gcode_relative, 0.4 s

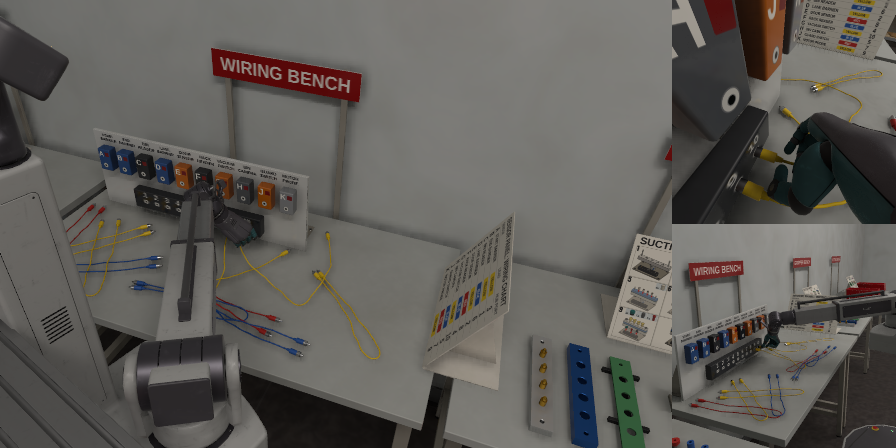R 628 456 59, 37 34 -87, 29 -93 -24, 4, tips 18 31 104, 18 64 105, 6 36 87, -8 31 78, -18 32 70. Base. Camera -271 -493 1047, 68 45 -58, 59 -81 6

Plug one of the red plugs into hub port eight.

G91 G1 X-25.9 Y-3.6 Z19.7 A0.0 B0.0 C0.0 S9.9
M100 (thumb) 0.0 -3.8 -0.2
M100 (index) 0.5 4.3 0.0
